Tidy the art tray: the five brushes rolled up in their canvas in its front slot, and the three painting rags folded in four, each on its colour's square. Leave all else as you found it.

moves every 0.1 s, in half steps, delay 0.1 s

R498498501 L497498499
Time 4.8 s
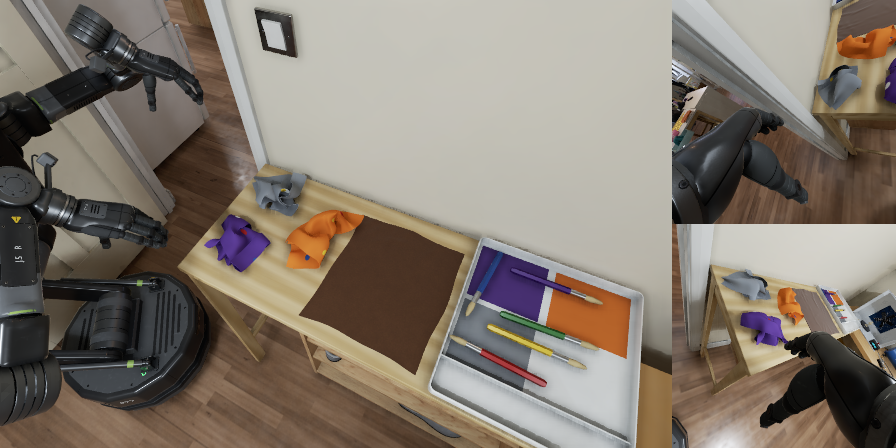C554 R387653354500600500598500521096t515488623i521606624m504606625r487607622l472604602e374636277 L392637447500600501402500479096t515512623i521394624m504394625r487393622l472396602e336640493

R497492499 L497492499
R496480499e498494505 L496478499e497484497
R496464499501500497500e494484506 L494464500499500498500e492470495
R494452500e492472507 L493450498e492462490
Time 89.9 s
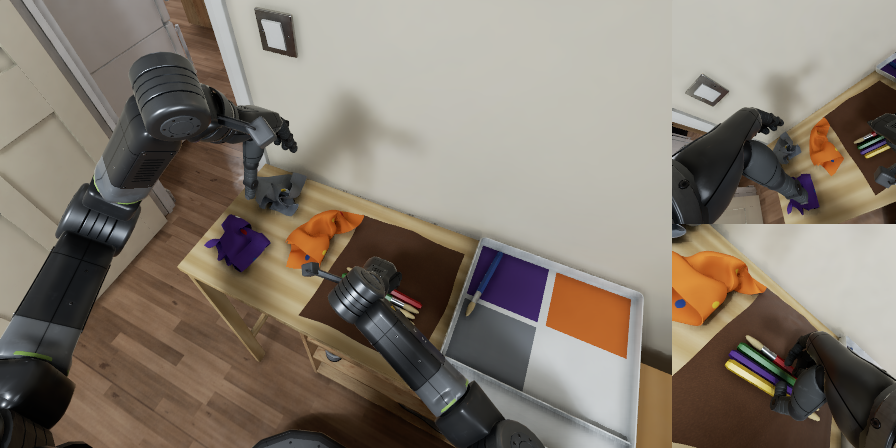C554 R512683336500600500546500589014t517526606i517567608m507543574r490540566l479539559e550647253 L469605355500600500453500412096t515512623i521394624m504394625r487393622l472396602e401611334

R543470501501474496500e541470483
R554486502501468496500e544478474
R557494505502466495500e540482471
R557496505502468493500
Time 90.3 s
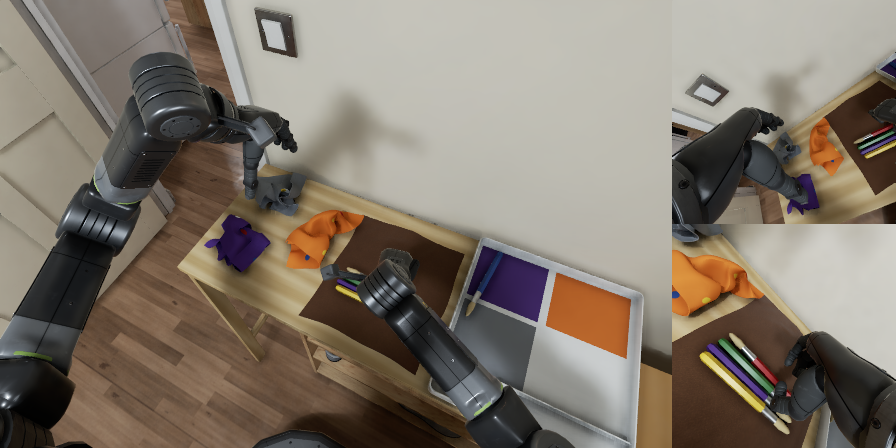C554 R522678337504600501526498596014t517526606i517567608m507543574r490540566l479539559e558641250 L469605355499600500453500412096t515512623i521394624m504394625r487393622l472396602e401611334

R555494506502468493500
R554496504502466493500
R554496502502466493500
R556496501502468495500
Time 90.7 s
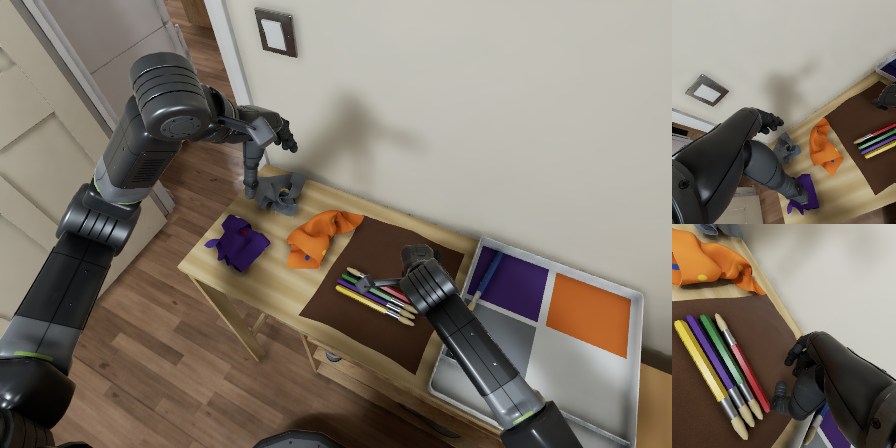C554 R534677339509600503501496600014t517526606i517567608m507543574r490540566l479539559e565637244 L469605355500600500453500412096t515512623i521394624m504394625r487393622l472396602e401611334

R556494503502468495500
R556494503502466493500
R556494503502466493500
R559496504502466493500
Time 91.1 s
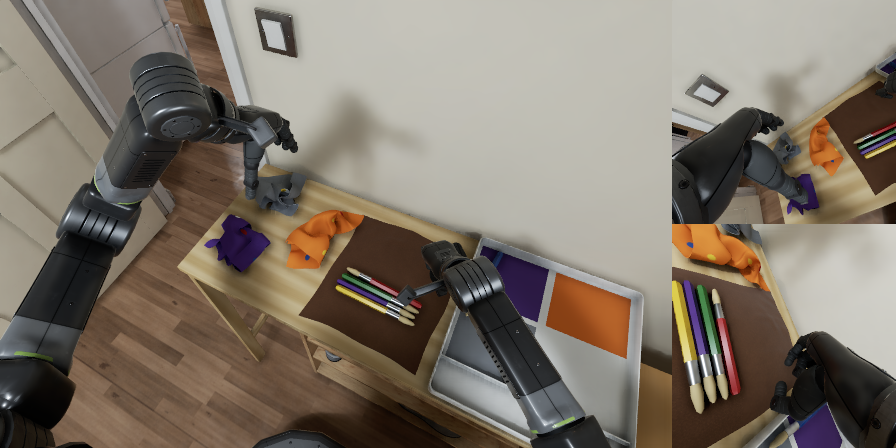C554 R546676340513599507476496597014t517526606i517567608m507543574r490540566l479539559e570633240 L469605355499600500453500412096t515512623i521394624m504394625r487393622l472396602e401611334

R557496505502466493500
R559496504502466493500
R559494504502466493500
R555492506502466493500
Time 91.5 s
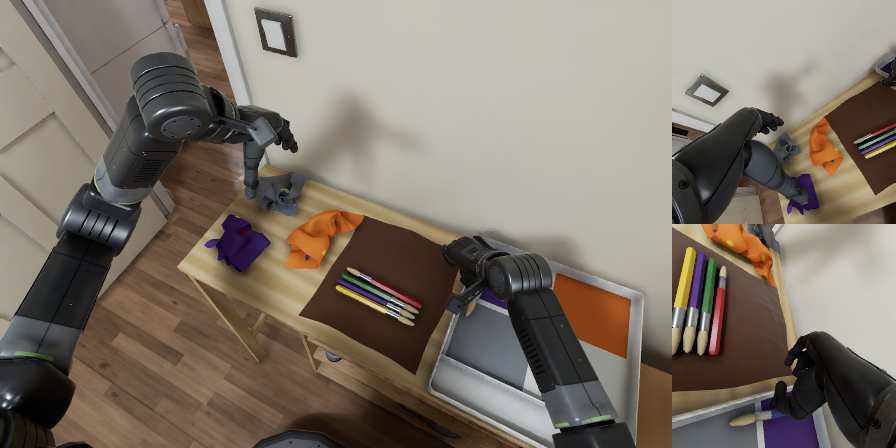C554 R559676342515598512453497588014t517526606i517567608m507543574r490540566l479539559e572630239 L469605355499600500453500412096t515512623i521394624m504394625r487393622l472396602e401611334

R554494504502466493500
R558498502502466493500
R557502505502466493500
R555504510502468493500
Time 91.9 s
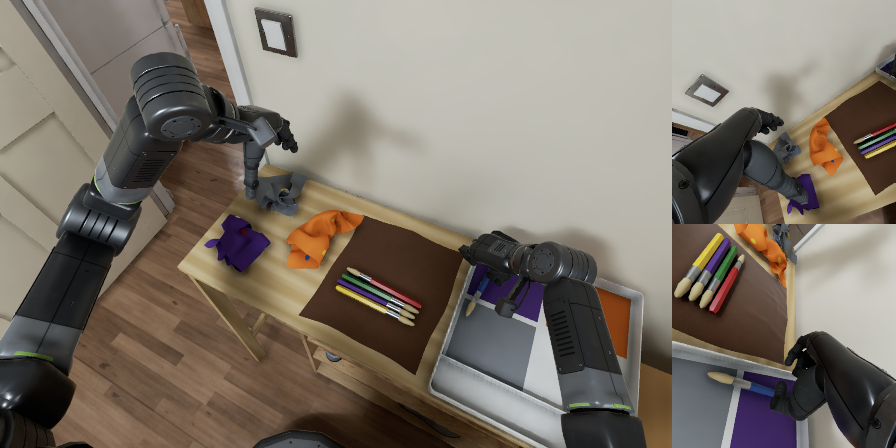C554 R572676343516597517432498573014t517526606i517567608m507543574r490540566l479539559e570628243 L469605355499600500453500412096t515512623i521394624m504394625r487393622l472396602e401611334

R538512510502476495500
R522520509501484497500
R519524510499488498500
R513524508499492498500
